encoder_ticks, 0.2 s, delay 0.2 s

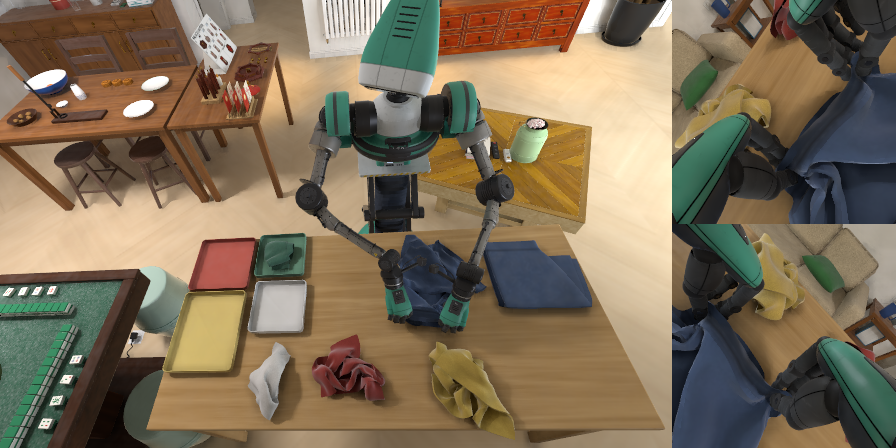R joints 67 23 -82 76 37 -54 51, 595 -24 40, 0 0 -100, 97 24 1, 0, tips 17 39 123, 21 54 127, 3 48 126, -13 47 122, -27 49 109. L joints 52 24 -52 66 47 -55 2, 616 116 18, -6 3 -100, -88 47 7, 0, tips 15 -39 125, 21 -54 126, 7 -53 126, -13 -47 121, -28 -49 109. Torso joints 286. Base. Camera 1022 -144 1108, -61 -8 -79, 0 100 -9
2805,2304,1118,2912,2469,1432,2629,0,17,39,123,21,54,127,3,48,126,-13,47,122,-27,49,109,2637,2318,1452,2803,2582,1427,2075,0,15,-39,125,21,-54,126,7,-53,126,-13,-47,121,-28,-49,109,286,0,0,2048

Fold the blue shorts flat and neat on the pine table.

2807,2320,1121,2947,2451,1420,2647,0,21,76,102,18,27,114,5,35,119,-13,47,122,-27,49,109,2625,2346,1455,2856,2580,1434,2097,0,22,-83,100,19,-28,113,5,-39,118,-13,-48,121,-28,-49,109,286,0,0,2048
